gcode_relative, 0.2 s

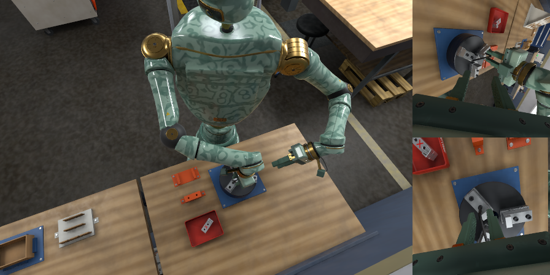R 401 85 130, 5 -13 -99, -90 -43 1, 22. L 352 241 224, 20 -74 -64, 17 -62 77, 42. Base. Camera 649 -25 1029, -45 -4 -89, -6 100 -1

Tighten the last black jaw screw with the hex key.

T1 G91 G1 X0.7 Y0.3 Z-0.8 A0.0 B0.0 C0.0 S0.0
